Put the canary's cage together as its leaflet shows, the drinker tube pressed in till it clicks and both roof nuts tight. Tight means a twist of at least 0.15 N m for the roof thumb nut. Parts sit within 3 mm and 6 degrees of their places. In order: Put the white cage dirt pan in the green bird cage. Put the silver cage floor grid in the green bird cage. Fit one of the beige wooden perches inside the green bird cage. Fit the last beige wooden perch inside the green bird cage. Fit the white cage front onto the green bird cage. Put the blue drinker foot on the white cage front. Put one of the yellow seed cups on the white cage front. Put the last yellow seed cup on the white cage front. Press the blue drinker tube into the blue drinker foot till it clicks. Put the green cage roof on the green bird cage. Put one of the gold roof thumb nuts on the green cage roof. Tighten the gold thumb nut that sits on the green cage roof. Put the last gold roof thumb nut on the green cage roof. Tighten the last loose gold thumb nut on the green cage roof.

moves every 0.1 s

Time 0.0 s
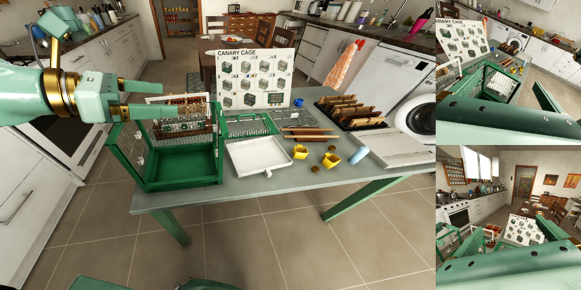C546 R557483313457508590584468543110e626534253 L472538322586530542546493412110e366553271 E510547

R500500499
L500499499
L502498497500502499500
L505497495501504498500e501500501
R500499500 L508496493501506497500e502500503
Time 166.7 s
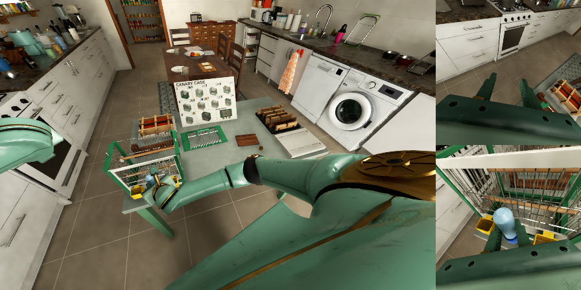C547 R425643330438555556567500574027e528596316 L361583324427557538547500588049e375548236 E467547

hold
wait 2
R500501500
R500503500
R500504499
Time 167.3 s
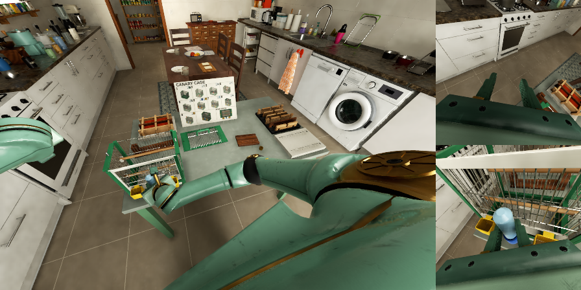C547 R425643330438555556567500574027e527596316 L361583324427557538547500588049e375548236 E467547

R501505499
R501505500
R500505500
R500504500
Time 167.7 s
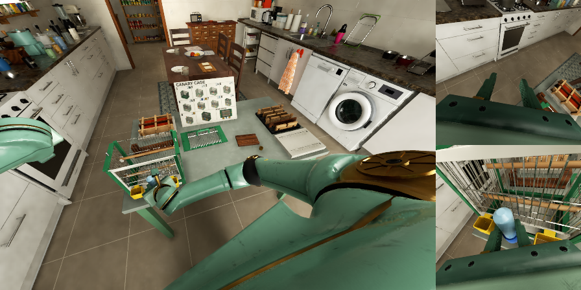C547 R425645330438555556567500574027e527597316 L361583324427557538547500588049e375548236 E467547

R500505500
R501505500
hold
hold
R500500500500500500500
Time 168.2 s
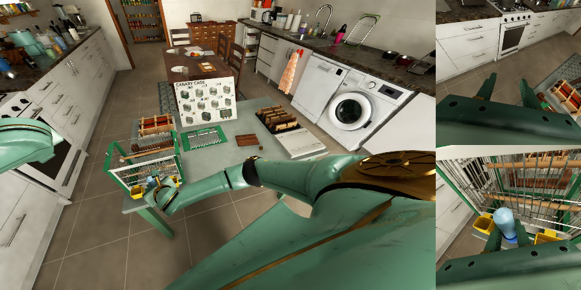C547 R425646330438554557567500574027e527597315 L361583324427557538547500588049e375548236 E467547

hold
hold
hold
R500500500
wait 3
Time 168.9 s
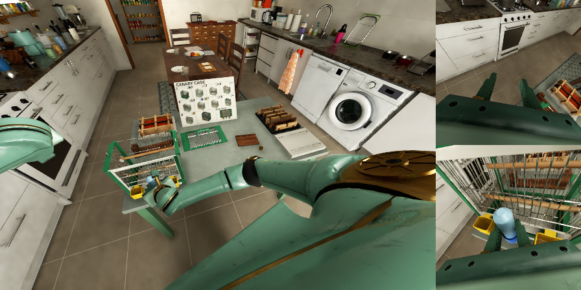C547 R425645330438554557567500574027e527597315 L361583324427557538547500588049e375548236 E467547

hold
hold
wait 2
R500500500500500500519
hold
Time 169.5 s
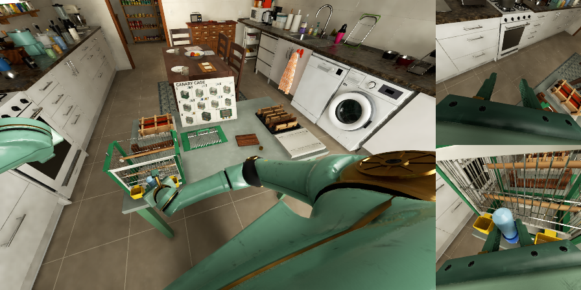C547 R425646330438554557567500574045e527597315 L361583324427557538547500588049e375548236 E467547

hold
hold
R501498499
R507495494499500499500
R515491488
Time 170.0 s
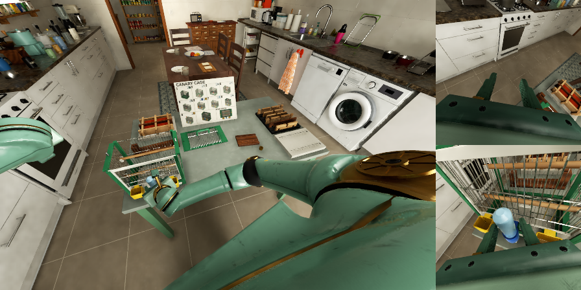C547 R426645329438554557567500574046e528597315 L361583324427557538547500588049e375548236 E467547

R523484482499500500504
R532479481500501500509
R545485490500505499500
R558495501500509499509
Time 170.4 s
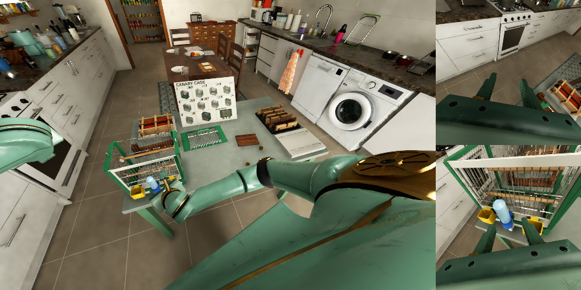C547 R436638323439555557568500573055e540599316 L361583324427557538547500588049e375548236 E467547

R565503511499511499500
R566506518499512500506
R564507526499513500500
R562507532499513499506e545485504
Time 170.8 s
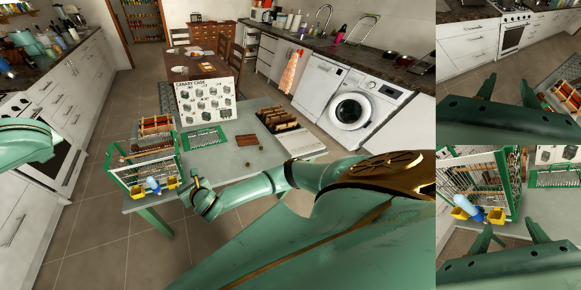C547 R466640330450557565580501560070e561599315 L361583324427557538547500588049e375548236 E467547

R559507537499513499500e541481506
R557507540499514499505e538479506
R555507542499514499500
R554506544499513499506
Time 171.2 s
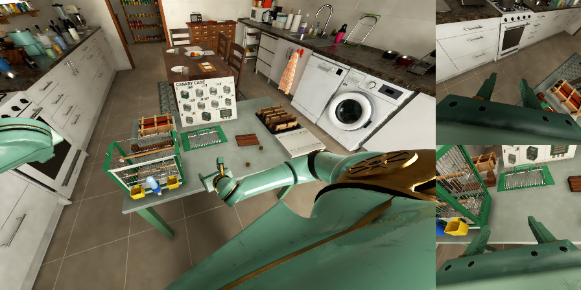C547 R490643346464559572590501544081e578590317 L361583324427557538547500588049e375548236 E467547

R551506546499513499500
R549506549499513499507
R545506551499513499500
R542505554499513500508
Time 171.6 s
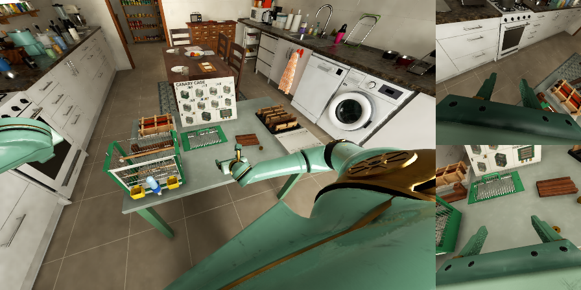C547 R510646366478560577596500527094e587581319 L361583324427557538547500588049e375548236 E467547

R537505555499512500500
R532505556498511499505
R525504552499510499500
R519503545499508500503
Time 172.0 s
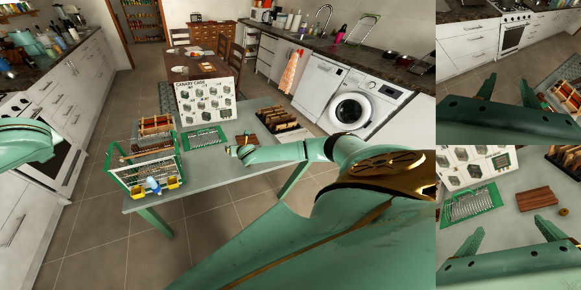C547 R522648387490562578599500513107e586578322 L361583324427557538547500588049e375548236 E467547

R513502532499506500500
R508501522
R504500511500502500500
hold
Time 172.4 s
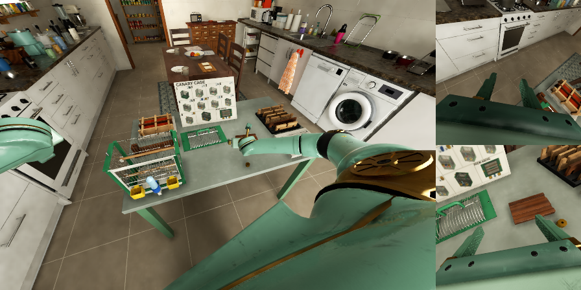C547 R528649400496563578600500505110e583578324 L361583324427557538547500588049e375548236 E467547

hold
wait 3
R500500499
R500501499
hold
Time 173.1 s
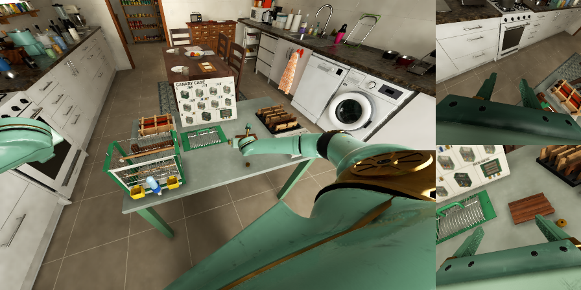C547 R528649400496563578600500505110e583578324 L361583324427557538547500588049e375548236 E467547

hold
hold
B501500502
B505498510
B511496521
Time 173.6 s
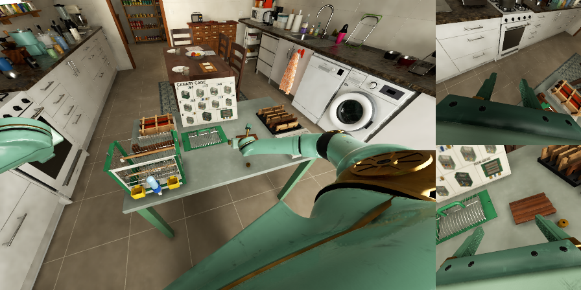C547 R528649400496562578600500505110e583578325 L361583324427557538547500588049e375548237 E467547

R499500501 B517495532
B521494541
B523493547
B524492549
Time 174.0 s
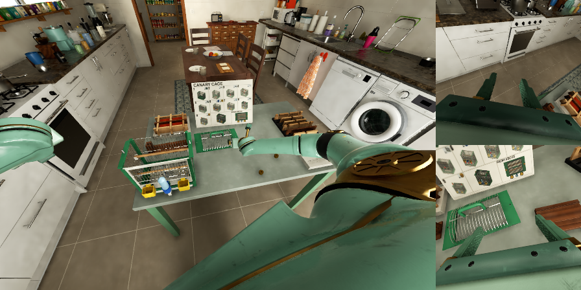C547 R528649400496563578600500505110e583578324 L361583324427557538547500588049e375548236 E467547

B524492547
B522493541
B518495534
B512496523
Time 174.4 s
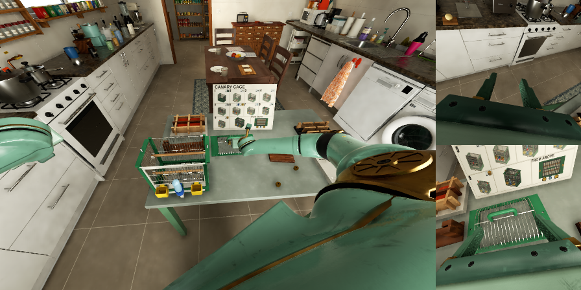C547 R528649399496563578600500505110e583578324 L361583324428557538547500588049e375548236 E467547

B505498511
hold
hold
hold
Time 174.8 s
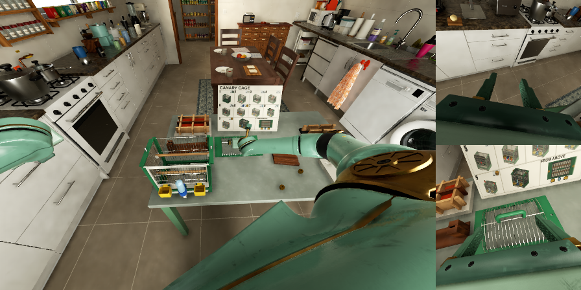C547 R527649400496562578600500505110e582578325 L361583324427557538547500588049e375548236 E467547

hold
hold
hold
R501507507
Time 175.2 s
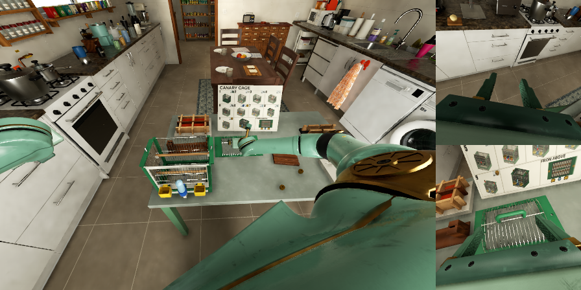C547 R528649400496563578600500505110e583578324 L361583324427557538547500588049e375548236 E467547

R501515515500500500497
R501521520
R501521520
R501518518
